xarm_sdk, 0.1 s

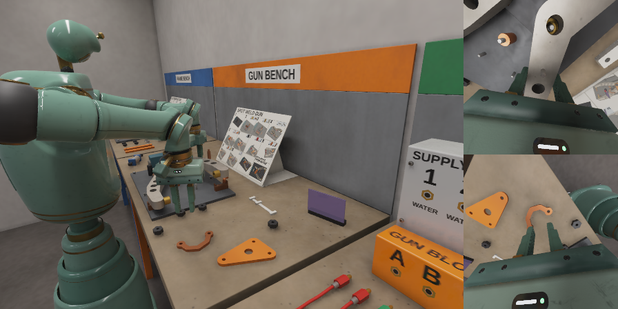R 273 -449 969, 0 0 -100, -87 50 0, 26. L 447 -66 949, 0 0 -100, 89 46 0, 48. Base. Camera 117 -1027 1287, 44 85 -30, 88 -48 -6
right.set_servo_cartesian([273.0, -449.5, 969.0, -180.0, 0.0, -120.1])
right.set_gripper_position(200)
left.set_servo_cartesian([447.3, -66.4, 949.2, -179.9, 0.0, 117.3])
left.set_gripper_position(371)
base.move(0.0, 0.0, 0.0)

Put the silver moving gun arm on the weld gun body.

right.set_servo_cartesian([272.3, -449.1, 969.4, -179.9, 0.0, -120.1])
left.set_servo_cartesian([446.8, -66.2, 947.6, -180.2, 0.3, 117.3])
left.set_gripper_position(292)
